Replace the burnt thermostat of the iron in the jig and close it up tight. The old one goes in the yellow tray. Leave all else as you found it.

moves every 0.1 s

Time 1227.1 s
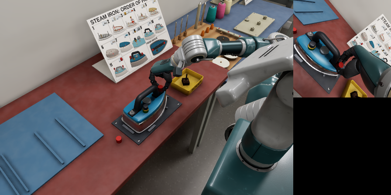C547 R513650408500600500409500542016t515527624i524557626m506559625r490540566l479539559e616614417

R501500499500508500500t500504499i499498499m500497499
R501500498500515500500t500509498i498496498m500495499r500500499l500500499
R501500498500518500500t501513497i498494497m500493498r500500497l501500497
R501500499500519500500t501509498i499495498m500495498
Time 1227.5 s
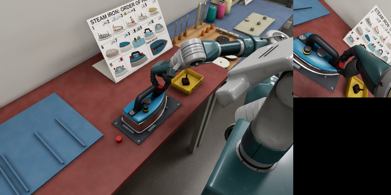C547 R513650408500600500421500561013t515530624i524556626m507558625r490540564l479539557e613612418

R501499499500520500500t502508498r500500497l501501497
R501499499500519500500r500500497e486486503
R501500499500519499500m499494497l500500498
R501499498500519499500r500500497l500500498
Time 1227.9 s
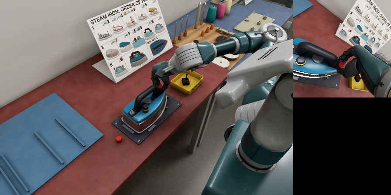C547 R514650408500600499442500581013t515530624i524557626m506558625r490540561l479540555e607606420

R500500498500519500500l500500498
R501499498501519500500t501509498r500501497l500501498
R501499498501519499500l500501498
R500500498500519499500i498494498
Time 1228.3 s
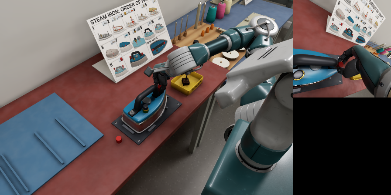C547 R514650408500600500467500594012t515530624i524557626m506558625r490541557l479541552e598601421

R500500499500519500500r500501499l500501499
R501499499500519500500t501510498m500494498
R501499498500519500500t502511497r499501499
R501500498500517500500i499493497m500494497r499501499
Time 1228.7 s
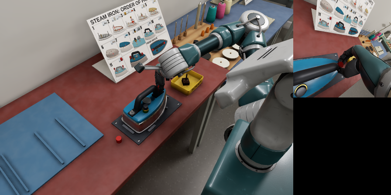C547 R514650408499600500495500600012t515530624i524557626m506558625r490542556l478542551e589596422

R501499499500511500500m500493497
Rr500501499
hold
R500499498
Rt501509498i499496499m499495498
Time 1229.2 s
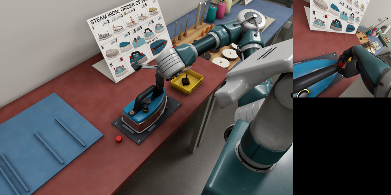C547 R514650408500600500501500600012t515530624i525557625m506558625r490542556l478542551e586595422

Rt500503499i500498499m500498499
Rt500499500i500501500m500501500
Rt500498500
Rt500498500i499502500m500502500
Rt500498500i500502500m500502500
Rt500495500i500507500m500507500r500499502l500499501
Rt500497500i500509500m500509500l500500503
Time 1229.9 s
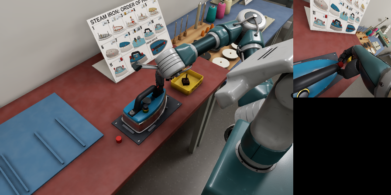C547 R514650408500600500501500600024t515525624i525563625m506564625r490542557l478541552e586595422

Rt500499500i499507500m500506500r500499505l500498505
Rt500501500r500499504l500499503
R500500499500499500500l501498504
R500500499500492500500r500498503
